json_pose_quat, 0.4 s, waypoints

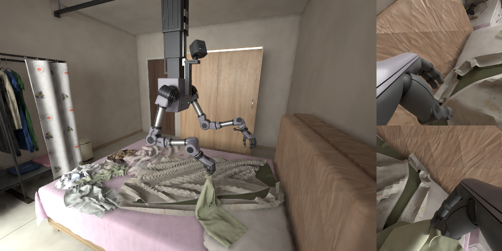R 370 -257 806, 9 8 -99, 97 22 10, 0, tips 11 42 122, 20 41 122, 5 51 128, -11 47 122, -28 49 110. L 598 182 860, 7 -7 -99, -75 66 -10, 45, tips 15 -17 125, 23 -77 125, 5 -77 125, -13 -77 121, -34 -78 110. Base. Camera 579 -1196 1380, -35 90 -25, 93 37 1
{"right": {"position": [0.370, -0.257, 0.806], "rotation": [0.010, 0.621, 0.782, 0.056], "gripper": 0.000, "thumb": [0.011, 0.042, 0.122], "index": [0.020, 0.041, 0.122], "middle": [0.005, 0.051, 0.128], "ring": [-0.011, 0.047, 0.122], "little": [-0.028, 0.049, 0.110]}, "left": {"position": [0.598, 0.182, 0.860], "rotation": [0.019, -0.412, 0.910, -0.047], "gripper": 0.045, "thumb": [0.015, -0.017, 0.125], "index": [0.023, -0.077, 0.125], "middle": [0.005, -0.077, 0.125], "ring": [-0.013, -0.077, 0.121], "little": [-0.034, -0.078, 0.110]}, "base": [0.000, 0.000, 0.000]}

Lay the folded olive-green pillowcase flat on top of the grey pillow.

{"right": {"position": [0.370, -0.257, 0.767], "rotation": [0.014, 0.623, 0.780, 0.059], "thumb": [0.019, 0.069, 0.109], "index": [0.019, 0.029, 0.115], "middle": [0.005, 0.037, 0.120], "ring": [-0.011, 0.048, 0.122], "little": [-0.029, 0.049, 0.109]}, "left": {"position": [0.598, 0.182, 0.821], "thumb": [0.015, -0.016, 0.125], "ring": [-0.014, -0.076, 0.121], "little": [-0.034, -0.078, 0.109]}}
